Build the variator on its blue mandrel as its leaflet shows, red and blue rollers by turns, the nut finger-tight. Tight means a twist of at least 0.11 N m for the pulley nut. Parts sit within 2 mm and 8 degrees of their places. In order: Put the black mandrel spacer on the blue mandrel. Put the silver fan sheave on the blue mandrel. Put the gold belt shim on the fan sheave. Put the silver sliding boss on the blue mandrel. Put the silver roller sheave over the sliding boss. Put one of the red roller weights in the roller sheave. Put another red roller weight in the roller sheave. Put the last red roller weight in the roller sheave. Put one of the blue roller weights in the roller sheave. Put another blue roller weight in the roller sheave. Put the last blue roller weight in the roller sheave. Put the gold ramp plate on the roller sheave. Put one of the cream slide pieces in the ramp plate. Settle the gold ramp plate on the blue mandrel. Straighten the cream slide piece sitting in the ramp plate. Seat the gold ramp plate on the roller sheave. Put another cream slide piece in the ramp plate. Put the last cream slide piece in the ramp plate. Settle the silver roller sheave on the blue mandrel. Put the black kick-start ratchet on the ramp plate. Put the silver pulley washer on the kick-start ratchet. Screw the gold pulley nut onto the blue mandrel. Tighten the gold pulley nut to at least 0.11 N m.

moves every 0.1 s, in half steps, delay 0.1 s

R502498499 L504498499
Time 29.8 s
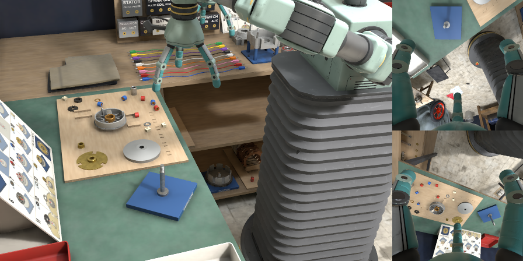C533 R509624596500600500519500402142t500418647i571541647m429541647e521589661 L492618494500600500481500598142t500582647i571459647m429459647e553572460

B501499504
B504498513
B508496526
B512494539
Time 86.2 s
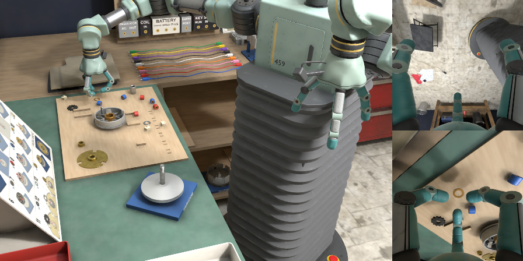C533 R408697619500600500570500429033t500475633i521512633m479512633e468616649 L569617446500600500427500568142t500582647i571459647m429459647e637576438

R504532499
R504524499
R504512499
hold
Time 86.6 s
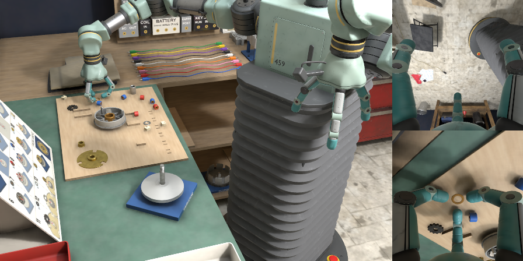C533 R408703618500600500570500428033t500475633i521512633m479512633e467617648 L569617446500600500427500568142t500582647i571459647m429459647e637576438

hold
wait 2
R502498501
R502500501t500504500i496498500m504498500
Rt500505500
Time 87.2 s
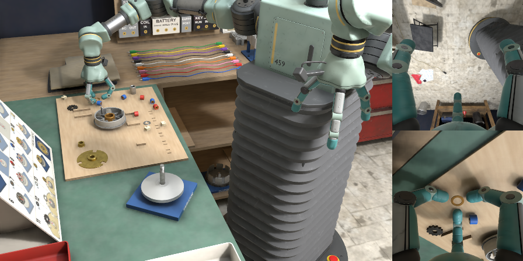C533 R408703618500600500570500428032t500476633i520512633m479512633e467617648 L569617446500600500427500568142t500582647i571459647m429459647e637576438

Ri496497500m505498500
Rt500504500i496497500m504498500
Rt500503500i496497500m504498500
R502500499t500503500i496498500m504497500
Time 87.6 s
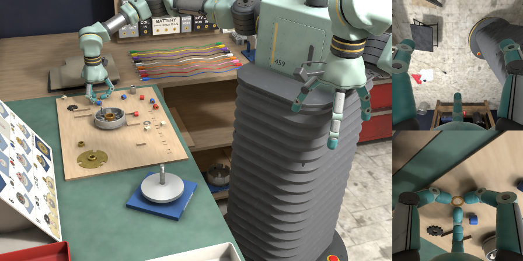C533 R408703618500600500570500428020t500482632i515509632m485509632e467617648 L569617446500600500427500568142t500582647i571459647m429459647e637576438

Rt500503500i496498500m504497500
Rt500504500i496498500m504497500
Rt500500499i498499499m502499499
Rt500503498i495497497m505497497
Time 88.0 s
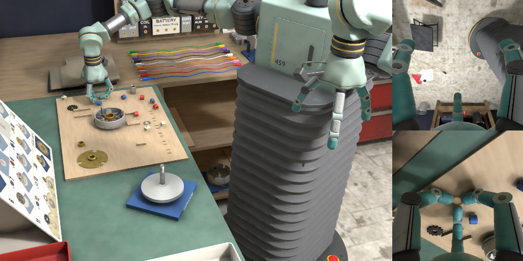C533 R408703618500600500570500428015t500484633i513507633m487508633e467617648 L569617446500600500427500568142t500582647i571459647m429459647e637576438

hold
hold
R502496501
R502492501
R501484502
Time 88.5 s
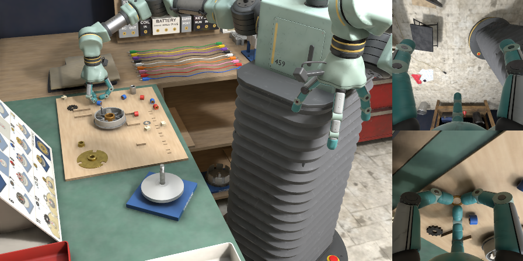C533 R408703618500600500570500428015t500483632i513507633m487507633e467617648 L569617446500600500427500568142t500582647i571459647m429459647e637576438

R500474500
R502468499
R502466499
R502472501
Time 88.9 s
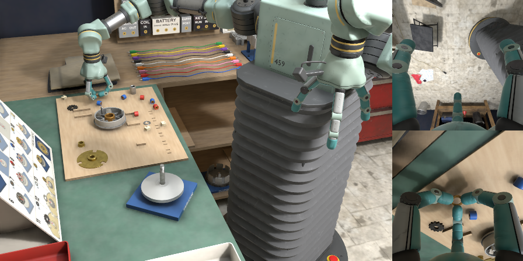C533 R408699618500600500570500428015t500483632i513507633m487507633e467616649 L569617446500600500427500568142t500582647i571459647m429459647e637576438

R502480501
R502488501502500499500
hold
hold
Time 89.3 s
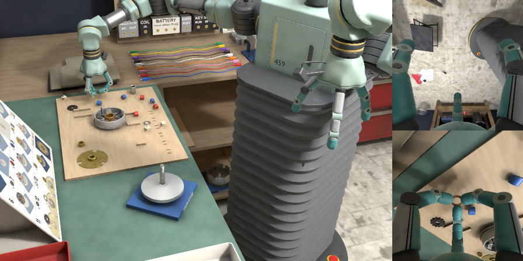C533 R408697619500600500570500429015t500483632i513507633m487507633e468616649 L569617446500600500427500568142t500582647i571459647m429459647e637576438

hold
R508482490
R516464475
R531432444
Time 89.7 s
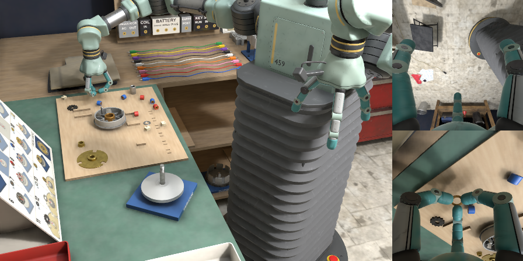C533 R409695617500600501570500429015t500483632i513507633m487507633e468615649 L569617446500600500427500568142t500582647i571459647m429459647e637576438

R548406415
R563394386
R573400369
R578430359
